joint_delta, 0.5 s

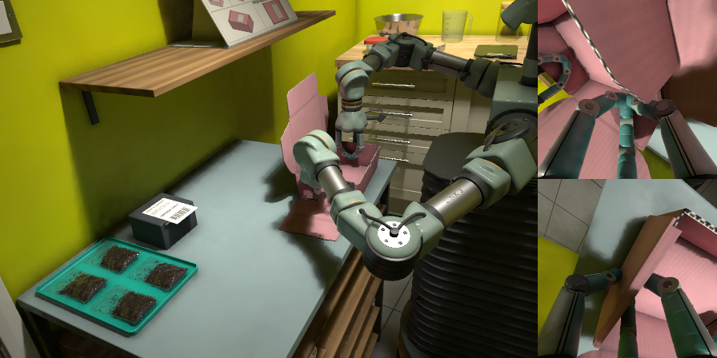R joints 105 12 -98 95 -107 100 141, 465 8 837, 0 0 -100, 1 100 0, 3, tips 0 -15 146, 6 4 144, -4 4 145. L joints 60 62 -47 112 -102 81 131, 487 216 848, 25 -66 -71, -25 67 -70, 0, tips 0 5 147, 6 -4 146, -5 -4 147. Torso joints 182. Base. Camera 87 1147 1413, 45 -75 -48, -88 -47 -8

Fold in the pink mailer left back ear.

R496500499500498497502510t500520489i478487483m522485481 L506484495498485499519526t500478486i475514480m527517477 B500500500
